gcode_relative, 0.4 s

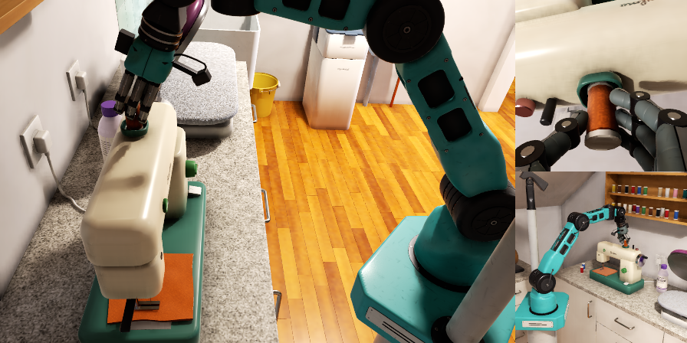R 513 386 326, 29 23 -93, -62 78 0, 18, tips 0 -16 122, 19 14 123, 0 16 123, -19 14 123. Camera -11 715 660, 49 -63 -61, -75 -66 7

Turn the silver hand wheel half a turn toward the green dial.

G91 G1 X0.0 Y0.0 Z0.0 A0.0 B0.0 C0.0 S37.1
M100 (thumb) 0.0 -9.1 0.1
M100 (index) 0.0 10.4 0.0
M100 (middle) 0.0 7.8 0.0
M100 (ring) 0.0 10.3 0.0
